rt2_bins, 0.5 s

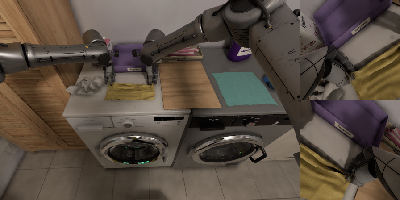R 708 -2 29, -41 0 -91, 91 1 -41, 0, tips 18 48 133, 25 57 135, 6 59 135, -11 53 131. L 706 208 29, -41 0 -91, -91 0 41, 0, tips 18 -47 132, 25 -61 135, 6 -60 134, -11 -56 131. Base. Head 0 49. Camera 136 1 548, 65 0 -76, 0 -100 0

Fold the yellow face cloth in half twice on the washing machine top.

0 131 128 130 129 117 127 238 126 110 134 129 139 132 129 134 131 128 134 128 132 127 130 129 117 128 226 126 146 134 129 118 131 128 122 130 128 123 128 128 128 128 128 128
